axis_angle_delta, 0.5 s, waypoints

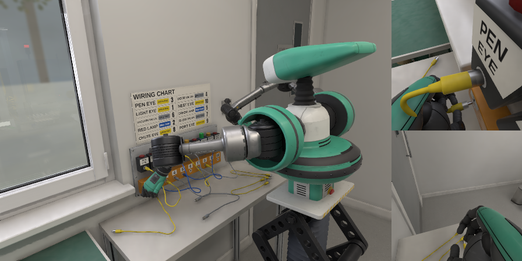R 448 -197 282, 44 -30 -85, -57 -82 0, 10, tips 17 29 106, 17 65 108, 6 43 74, -10 40 66, -21 39 59. L 568 323 81, 44 -20 -88, 10 -96 27, 1, tips 17 -36 106, 19 -60 107, 7 -45 63, -10 -43 56, -22 -42 51. Base. Camera -371 810 666, 74 -61 -27, -65 -76 -5

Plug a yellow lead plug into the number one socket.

right position: 0.0 0.0 0.0; gripper: 1.1; thumb: 0.0 0.0 0.0; index: 0.0 0.0 0.0; middle: 0.0 0.0 0.0; ring: 0.0 0.0 0.0; little: 0.0 0.0 0.0
left position: 0.0 -0.3 0.1; rotation: -0.46 0.89 -0.04 0.2; gripper: 0.0; thumb: 0.0 -0.2 -0.1; index: 0.0 0.2 -0.1; middle: 0.0 0.1 0.3; ring: 0.0 0.1 0.3; little: 0.0 0.1 0.2
base: 0.0 0.0 0.0
